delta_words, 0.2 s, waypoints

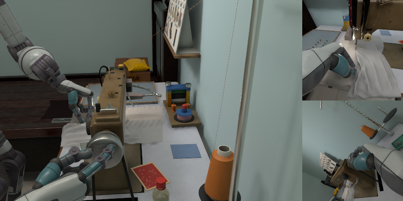R -175 365 526, 1 -6 100, 100 1 -1, 0, tips 44 96 117, 34 139 149, 7 50 81. L -272 528 998, 16 87 -47, -88 -9 -47, 0, tips 22 -46 153, 25 -67 154, 9 -54 91. Base. Camera 547, -1 41 91, 100 2 0

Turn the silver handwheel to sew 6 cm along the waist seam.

R left 44 down 4 away 12 tipnear 1 ccw 4 tipright 1 open 1t500500500i504486505m500500500 L left 1 down 4 away 2 tipaway 0t499500500i499497501m500500500
